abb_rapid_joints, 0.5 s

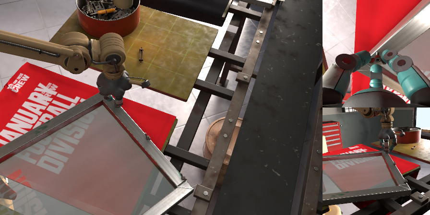R joints 13 62 117 0 90 139, 734 -162 61, 0 1 -100, -89 -46 0, 21, tips 0 -21 121, 19 11 123, -17 10 123. Torso joints 228. Camera 542 -850 1001, 27 52 -81, 92 -39 6
MoveAbsJ [13.1,62.0,116.5,0.3,90.0,139.3], vmax, fine, tool0;
g_MoveTo 21.3;
Set_thumb [0.0,-21.4,120.7];
Set_index [18.9,10.9,123.4];
Set_middle [-17.3,10.0,122.8];
Set_torso [227.7];

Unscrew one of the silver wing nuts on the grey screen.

MoveAbsJ [12.8,61.3,117.3,-0.1,89.7,135.4], vmax, fine, tool0;
g_MoveTo 0.0;
Set_thumb [0.0,-15.2,116.3];
Set_index [11.1,6.1,117.1];
Set_middle [-8.8,4.4,116.2];
